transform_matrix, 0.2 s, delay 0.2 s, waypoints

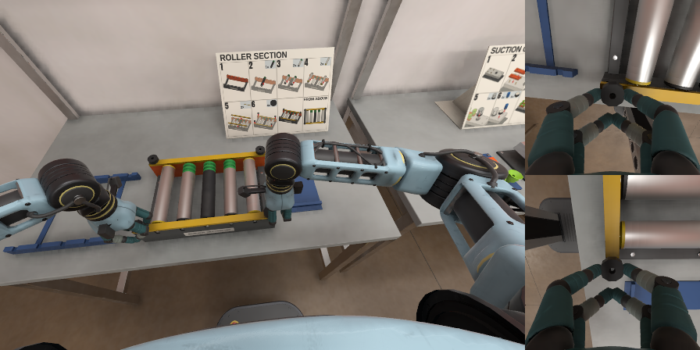R 372 -71 97, 0 0 -100, 100 1 0, 23, tips 18 -20 130, 19 19 131, -19 5 127, -19 -5 127. L 351 289 96, 0 0 -100, 11 -99 0, 24, tips 18 20 130, 19 -20 131, -19 -5 126, -19 5 126. Base. Camera 126 -6 613, 58 -7 -81, -11 -99 0
right matrix: -0.009 1.000 0.004 0.372 1.000 0.009 0.001 -0.071 0.001 0.004 -1.000 0.097; gripper: 0.023; thumb: 0.018 -0.020 0.130; index: 0.019 0.019 0.131; middle: -0.019 0.005 0.127; ring: -0.019 -0.005 0.127
left matrix: 0.994 0.112 -0.002 0.351 0.111 -0.994 -0.002 0.289 -0.002 0.002 -1.000 0.096; gripper: 0.024; thumb: 0.018 0.020 0.130; index: 0.019 -0.020 0.131; middle: -0.019 -0.005 0.126; ring: -0.019 0.005 0.126
base: 0.000 0.000 0.000

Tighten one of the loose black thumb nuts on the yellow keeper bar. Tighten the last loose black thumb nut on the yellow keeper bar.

right matrix: 0.301 0.954 0.003 0.365 0.954 -0.301 -0.002 -0.072 -0.001 0.004 -1.000 0.097; gripper: 0.009; thumb: 0.018 0.002 0.121; index: 0.019 -0.015 0.112; middle: -0.019 -0.014 0.115; ring: -0.019 0.014 0.115
left matrix: 0.994 0.112 -0.002 0.351 0.112 -0.994 -0.003 0.288 -0.002 0.002 -1.000 0.096; gripper: 0.010; thumb: 0.018 -0.003 0.121; index: 0.019 0.016 0.112; middle: -0.019 0.013 0.115; ring: -0.019 -0.013 0.115
base: 0.000 0.000 0.001
